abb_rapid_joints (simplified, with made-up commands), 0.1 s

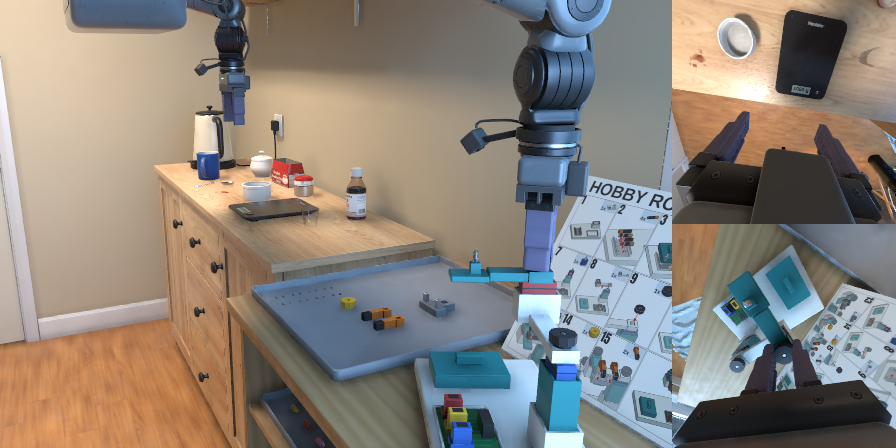R joints 42 79 -58 71 -73 -4 128, 376 -648 213, 0 -1 -100, 76 65 -1, 25. L joints 5 91 -21 118 -75 -6 117, 319 473 283, 0 0 -100, 0 -100 0, 94. Torso joints 742. Base. Camera -132 -1178 441, 40 88 -26, 91 -42 0
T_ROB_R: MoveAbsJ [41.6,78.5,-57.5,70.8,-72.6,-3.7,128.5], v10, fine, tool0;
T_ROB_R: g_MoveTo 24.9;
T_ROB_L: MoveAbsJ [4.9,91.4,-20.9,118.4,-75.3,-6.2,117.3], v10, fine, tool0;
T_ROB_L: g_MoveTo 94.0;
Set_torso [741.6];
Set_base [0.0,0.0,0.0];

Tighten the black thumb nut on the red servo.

T_ROB_R: MoveAbsJ [40.7,78.5,-56.5,71.0,-72.9,-4.0,137.5], v40, fine, tool0;
T_ROB_R: g_MoveTo 0.0;
T_ROB_L: MoveAbsJ [4.9,91.5,-20.9,118.4,-75.2,-6.2,117.3], v10, fine, tool0;
